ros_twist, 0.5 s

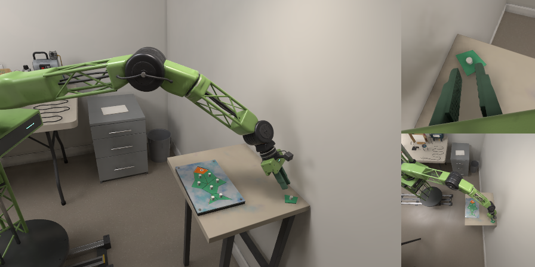R 1268 -22 52, 55 -31 -77, -50 -87 0, 22. Base. Camera 932 -793 695, -1 87 -49, 100 5 6

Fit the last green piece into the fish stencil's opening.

twist: {linear: {x: 0.049, y: -0.030, z: -0.068}, angular: {x: 0.00, y: 0.00, z: 0.00}}
gripper: {position: 0.022}
cmd_vel: {linear: {x: 0.000, y: 0.000}, angular: {z: 0.000}}
